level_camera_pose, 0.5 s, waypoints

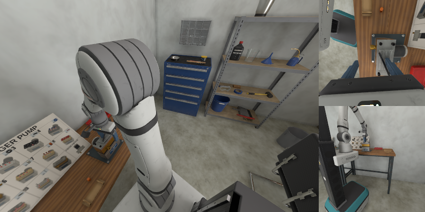R -285 526 347, 0 100 0, -97 0 24, 80. Base. Head -51 40. Camera 1496, 0 64 76, 100 0 0
R429631337500600500403500524080 B500500500 E500500

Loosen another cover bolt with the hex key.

R444631352500600501403500525080 B499500500
